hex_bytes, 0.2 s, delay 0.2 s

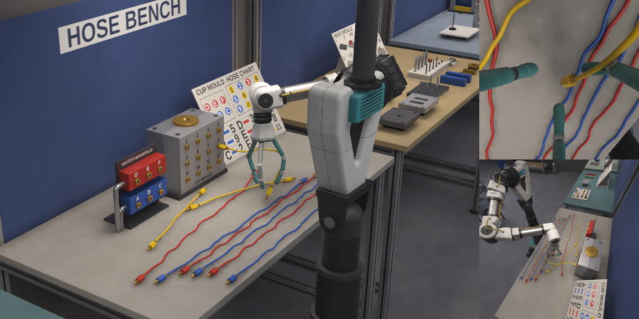R 88 1096 2308, 5 99 -15, 71 -14 -69, 60, tips 0 -36 199, 32 19 200, -31 18 199. Base. Camera 1159, 0 40 92, 100 0 0

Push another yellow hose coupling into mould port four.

8087FA807800800800A858008008007FD7F4800800800800800800800
